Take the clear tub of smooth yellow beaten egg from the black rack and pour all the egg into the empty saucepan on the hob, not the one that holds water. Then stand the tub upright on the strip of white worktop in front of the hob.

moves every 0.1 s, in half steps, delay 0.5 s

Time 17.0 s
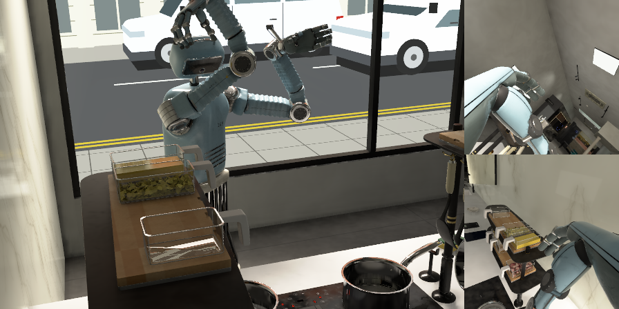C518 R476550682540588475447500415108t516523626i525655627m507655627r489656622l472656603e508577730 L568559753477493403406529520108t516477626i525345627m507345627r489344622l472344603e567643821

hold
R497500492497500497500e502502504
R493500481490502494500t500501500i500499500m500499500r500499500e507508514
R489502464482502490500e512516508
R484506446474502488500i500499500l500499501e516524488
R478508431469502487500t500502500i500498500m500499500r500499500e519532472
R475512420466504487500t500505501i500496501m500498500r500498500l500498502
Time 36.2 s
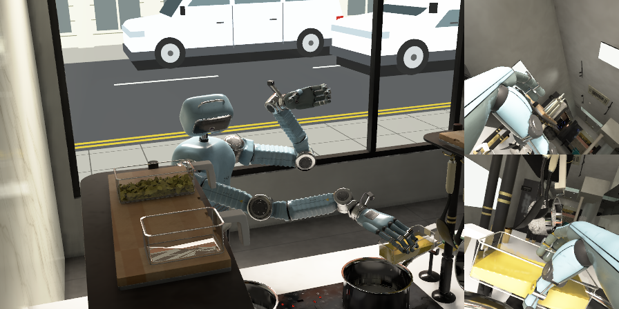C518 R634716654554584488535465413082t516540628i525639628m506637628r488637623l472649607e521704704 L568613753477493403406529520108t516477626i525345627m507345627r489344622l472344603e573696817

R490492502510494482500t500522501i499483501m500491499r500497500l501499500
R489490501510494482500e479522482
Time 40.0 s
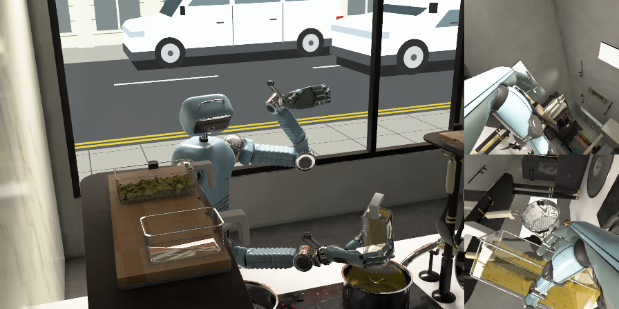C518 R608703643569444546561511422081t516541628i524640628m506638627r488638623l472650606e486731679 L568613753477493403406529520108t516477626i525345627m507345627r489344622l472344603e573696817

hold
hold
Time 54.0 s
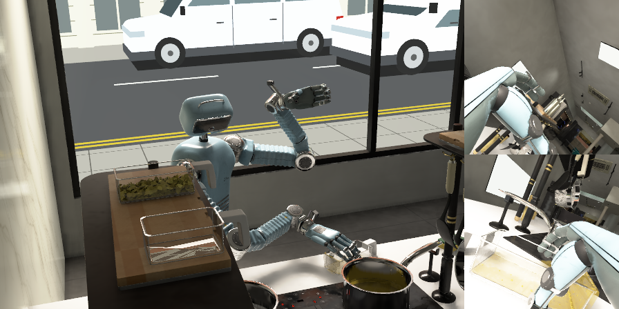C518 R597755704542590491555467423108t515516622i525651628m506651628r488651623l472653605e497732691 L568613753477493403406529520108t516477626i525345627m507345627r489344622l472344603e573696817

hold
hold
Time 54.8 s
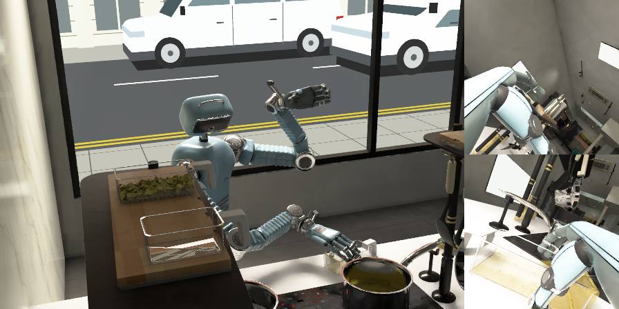C518 R597755704542590491555467423108t515516622i525651628m506651628r488651623l472653605e497732691 L568613753477493403406529520108t516477626i525345627m507345627r489344622l472344603e573696817

R496410502t501510504e522464487
R490402505t501510504e525458487
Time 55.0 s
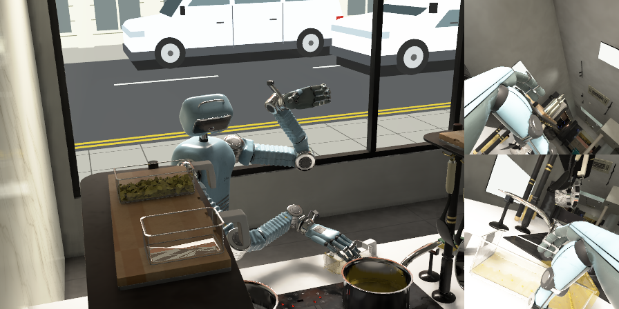C518 R597755704542590491555467423108t515516622i525651628m506651628r488651623l472653605e497732691 L568613753477493403406529520108t516477626i525345627m507345627r489344622l472344603e573696817

R482406508e522462490
R478424510e518472495
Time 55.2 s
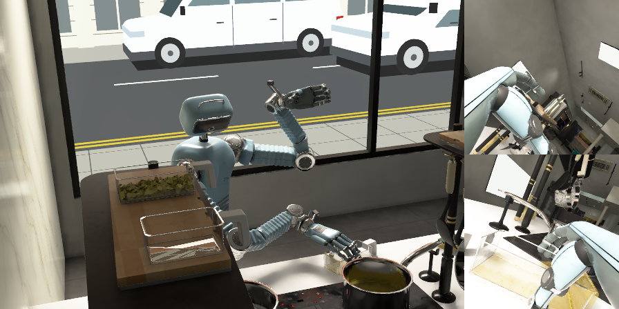C518 R597753704542590491555467423108t515516622i525651628m506651628r488651623l472653605e497732691 L568613753477493403406529520108t516477626i525345627m507345627r489344622l472344603e573696817

R480446511e513482498
R486474507
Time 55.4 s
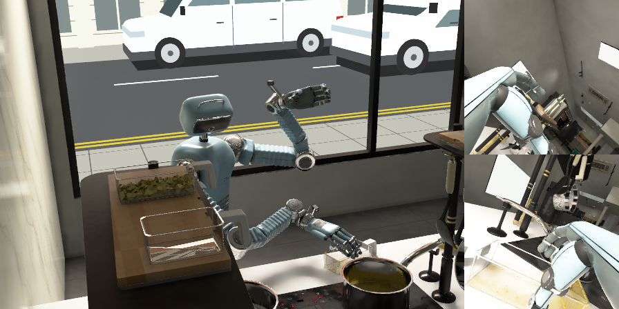C518 R597746704542590491554467423108t515517623i525651628m506651628r488651623l472653605e498730690 L568613753477493403406529520108t516477626i525345627m507345627r489344622l472344603e573696817

R496492502
hold
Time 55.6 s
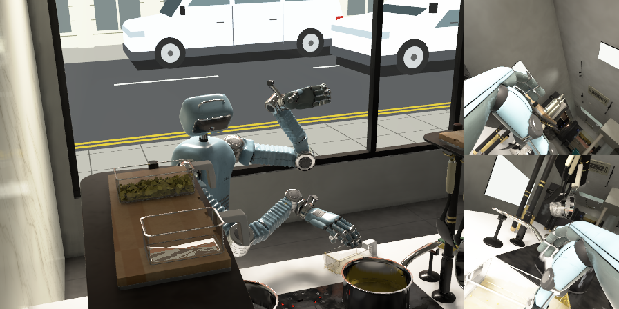C518 R596736704542590491554466423108t516526627i525651628m506651628r488651623l472653605e501725688 L568613753477493403406529520108t516477626i525345627m507345627r489344622l472344603e572696817

hold
hold
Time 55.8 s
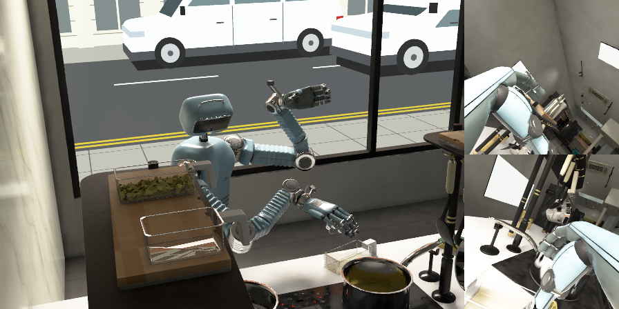C518 R594727705542590491554467423107t516527627i525651628m506651628r488651623l472653605e503722687 L568613753477493403406529520108t516477626i525345627m507345627r489344622l472344603e572697817

R499498502
hold
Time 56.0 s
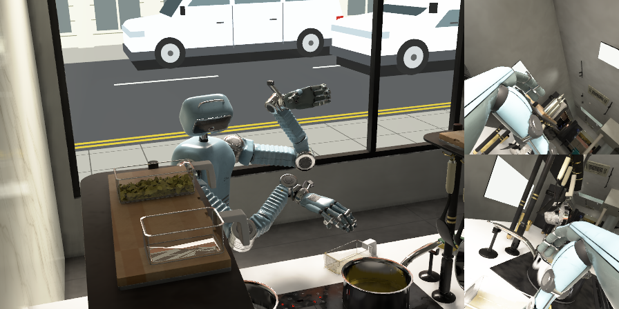C518 R592724706542590491554466423107t516527627i525651628m506651628r488651623l472653605e503721687 L568613753477493403406529520108t516477626i525345627m507345627r489344622l472344603e573696817

hold
R500500500
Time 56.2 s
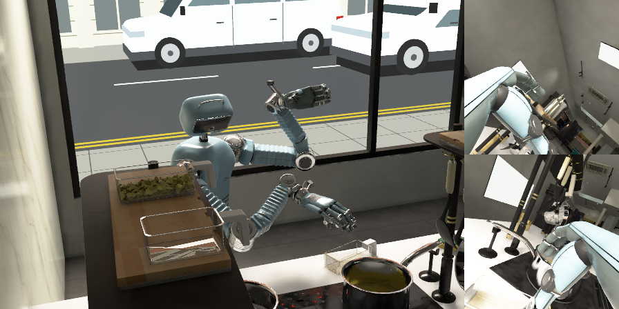C518 R592724706542590491554467423107t516527627i525651628m506651628r488651623l472653605e503721687 L568613753477493403406529520108t516477626i525345627m507345627r489344622l472344603e573696817

hold
hold
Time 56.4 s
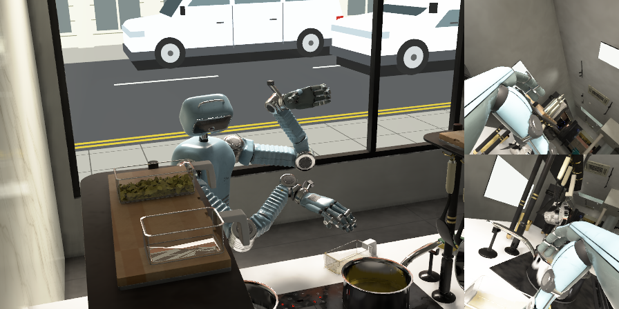C518 R592724706542590491554467423107t516527627i525651628m506651628r488651623l472653605e503721687 L568613753477493403406529520108t516477626i525345627m507345627r489344622l472344603e573696817

hold
hold
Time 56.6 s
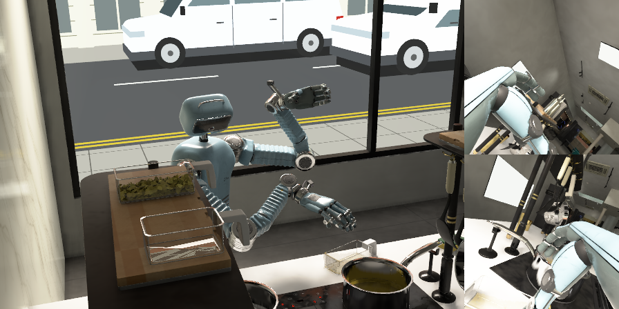C518 R592723706542590491554466423107t516527627i525651628m506651628r488651623l472653605e503721687 L568613753477493403406529520108t516477626i525345627m507345627r489344622l472344603e573696817

hold
hold
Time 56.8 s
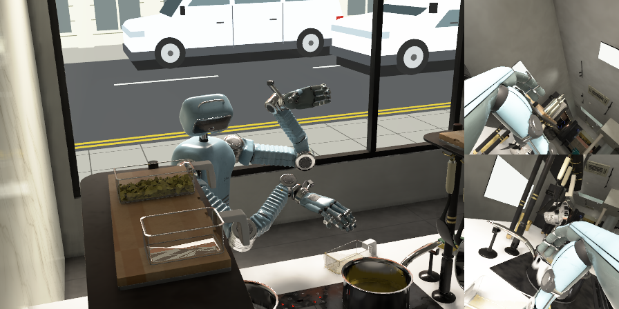C518 R592723706542590491554466423107t516527627i525651628m506651628r488651623l472653605e503721687 L568613753477493403406529520108t516477626i525345627m507345627r489344622l472344603e573696817

hold
hold
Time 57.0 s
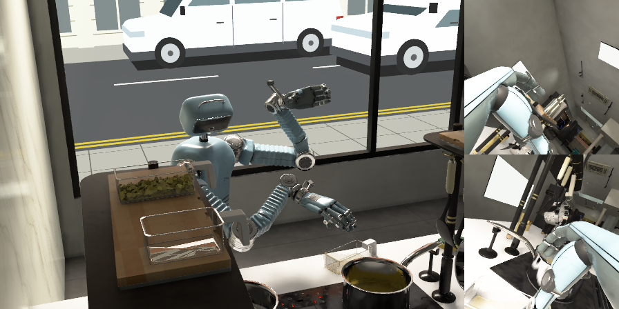C518 R592724706542590491554466423107t516527627i525651628m506651628r488651623l472653605e503721687 L568613753477493403406529520108t516477626i525345627m507345627r489344622l472344603e573696817

hold
hold
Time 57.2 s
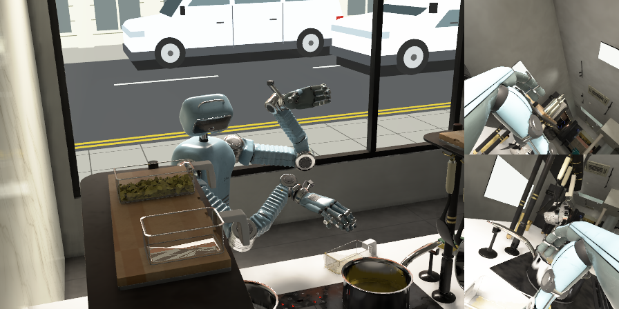C518 R592724706542590491554466423107t516527627i525651628m506651628r488651623l472653605e503721687 L568613753477493403406529520108t516477626i525345627m507345627r489344622l472344603e573696817

hold
hold
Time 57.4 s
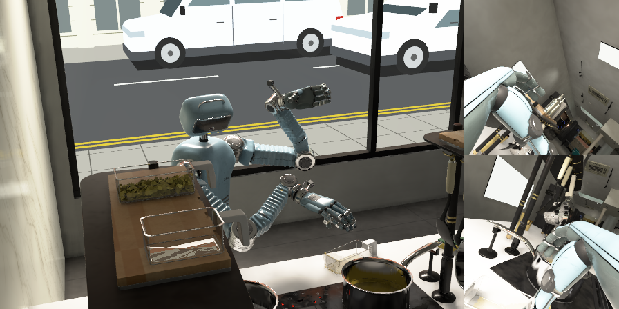C518 R592724706542590491554466423107t516527627i525651628m506651628r488651623l472653605e503721687 L568613753477493403406529520108t516477626i525345627m507345627r489344622l472344603e573696817

done
